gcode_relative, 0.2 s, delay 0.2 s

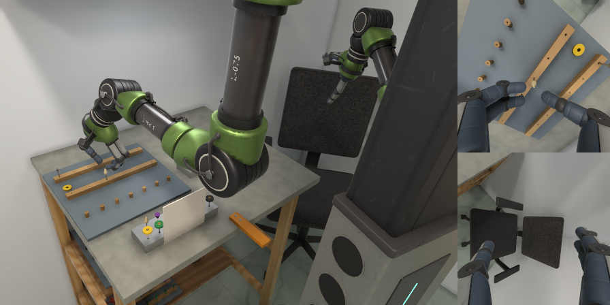R 430 -310 260, 73 -20 -65, 61 -23 76, 126, tips 0 -75 146, 12 74 147, -12 74 147. L 461 398 69, 0 0 -100, 71 71 0, 21, tips 0 19 129, 12 -19 131, -12 -19 131. Base. Camera -324 471 629, 72 -42 -55, -45 -89 9

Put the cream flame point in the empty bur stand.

T2 G91 G1 X0.2 Y-0.3 Z-11.1 A0.0 B0.0 C0.0 S20.9
